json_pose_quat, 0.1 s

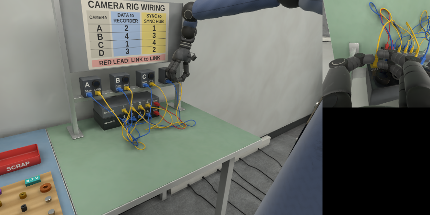R 958 -327 995, 0 27 -96, -12 96 26, 4, tips 0 -15 159, 15 10 159, -15 12 160. Base. Camera 63 336 1296, 78 -50 -38, -53 -85 2
{"arm": {"position": [0.958, -0.327, 0.995], "rotation": [0.007, -0.059, 0.989, 0.134], "gripper": 0.004, "thumb": [0.000, -0.015, 0.159], "index": [0.015, 0.010, 0.159], "middle": [-0.015, 0.012, 0.160]}, "base": [0.000, 0.000, 0.000]}

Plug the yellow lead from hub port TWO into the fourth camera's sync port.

{"arm": {"position": [0.958, -0.326, 0.996], "rotation": [0.005, -0.060, 0.989, 0.134], "gripper": 0.000, "thumb": [0.000, 0.001, 0.149], "index": [0.015, -0.002, 0.152], "middle": [-0.015, -0.003, 0.152]}, "base": [0.000, 0.000, -0.001]}
